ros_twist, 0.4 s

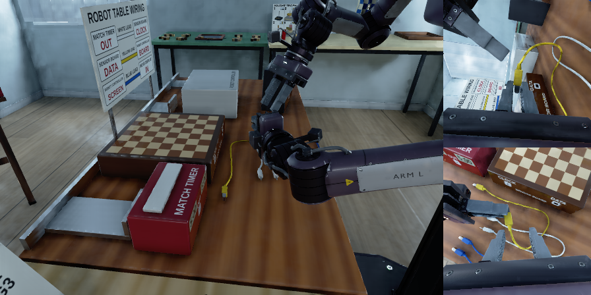R 431 -110 939, 44 25 -87, 50 -87 0, 40. L 465 -59 904, 35 -93 -8, -11 5 -99, 12. Base. Camera 459 613 1216, 12 -86 -50, -99 -14 -1

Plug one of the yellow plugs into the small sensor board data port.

right_twist: {linear: {x: -0.005, y: 0.007, z: 0.014}, angular: {x: 0.00, y: 0.00, z: 0.08}}
right_gripper: {position: 0.033}
left_twist: {linear: {x: 0.000, y: -0.028, z: 0.004}, angular: {x: -0.12, y: -0.21, z: -0.13}}
left_gripper: {position: 0.000}
cmd_vel: {linear: {x: 0.000, y: 0.000}, angular: {z: 0.000}}
